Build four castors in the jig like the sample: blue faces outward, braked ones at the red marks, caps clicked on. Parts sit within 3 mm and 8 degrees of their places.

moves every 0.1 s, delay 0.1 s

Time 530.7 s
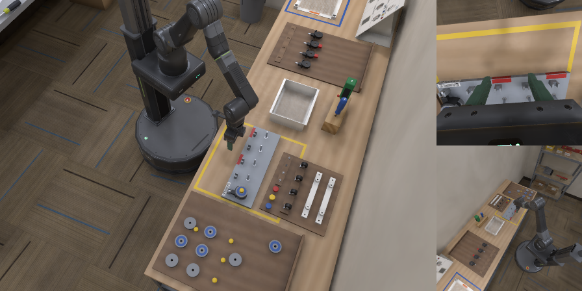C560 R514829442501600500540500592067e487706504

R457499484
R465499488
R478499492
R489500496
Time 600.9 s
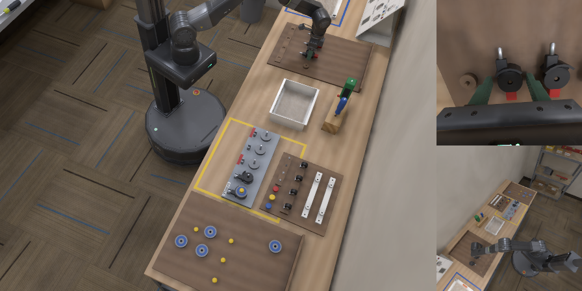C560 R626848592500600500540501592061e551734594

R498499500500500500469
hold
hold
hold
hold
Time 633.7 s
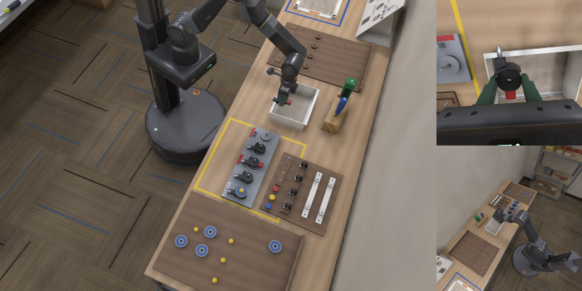C560 R574825492500600500540500592043e522708541

R473502453
R472504453
R473508455
R479516462
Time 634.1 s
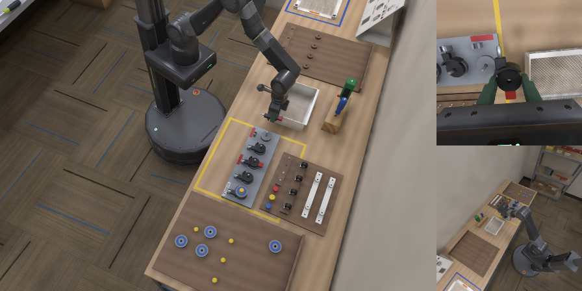C560 R562828471500600500540500592043e518711529

R485522472
R492520485
R497513495
R499505500
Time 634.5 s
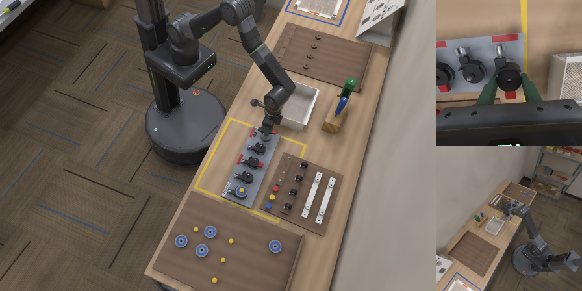C560 R558836463500600500540500592043e519717522

hold
R500499501
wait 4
R500499501
hold
hold
hold
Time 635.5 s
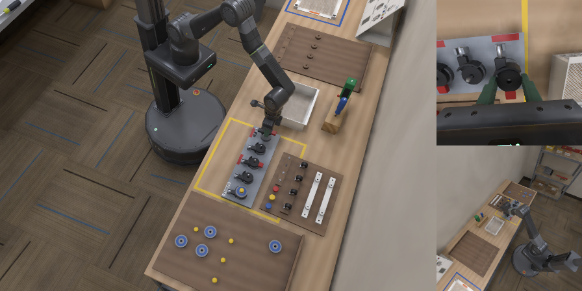C560 R559836463500600500540500592043e519717522

hold
R498499500
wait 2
R500501500
R499502500
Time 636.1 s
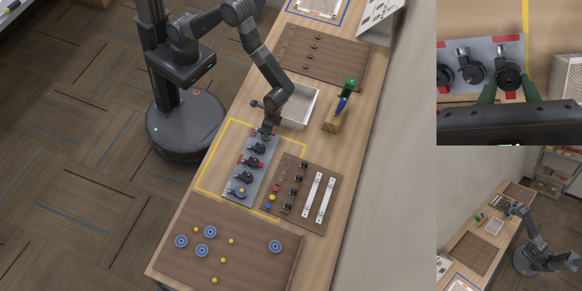C560 R558837463500600500540500592043e519717521

R499502501
R499501501
hold
hold
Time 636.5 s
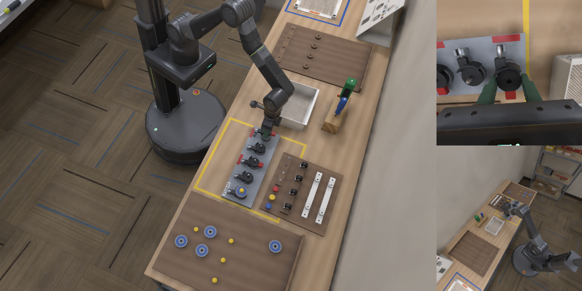C560 R558838463500600500540500592043e519718521

hold
R499503501
R499507501
R500513500
R500515500
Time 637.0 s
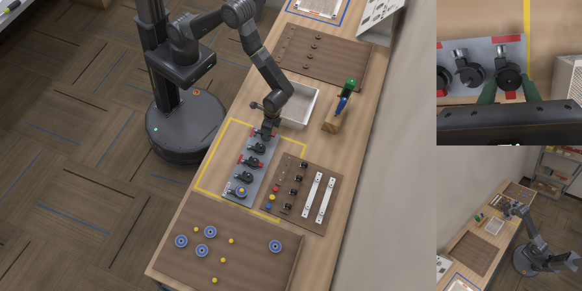C560 R558841463500600500540500592043e521720520

R499512500
R499507500
R500503501
R500502501500500500515
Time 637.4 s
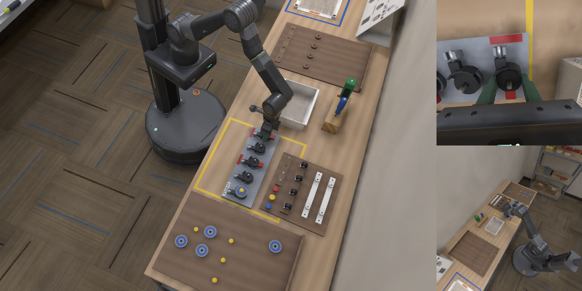C560 R558845462500600500540500592043e522722519

R500500501500500500513
hold
hold
hold
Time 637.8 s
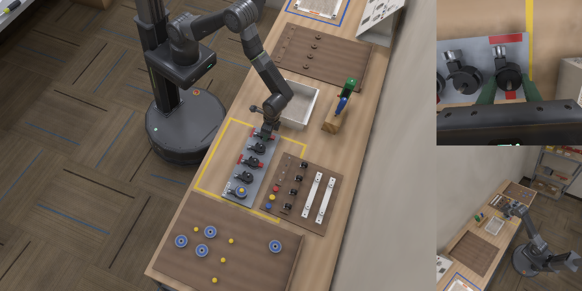C560 R558845463500600500540500592056e522722519

hold
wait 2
R499494500
R499487500
R499476501
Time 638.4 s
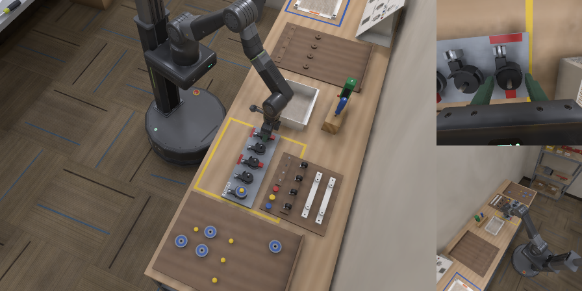C560 R558843462500600500540500592056e521721519

R499467504500500499511
R494466514
R488472524
R484482531
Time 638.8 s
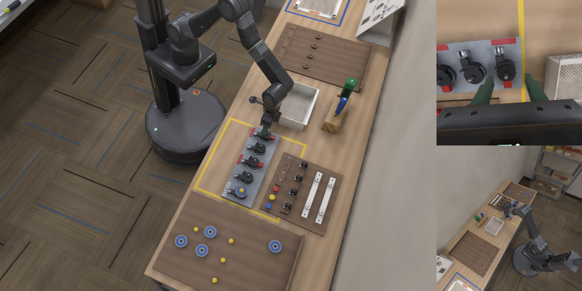C560 R556829468501600500540500592067e515711526

R484492532
R487498525
R491500515
R495500507
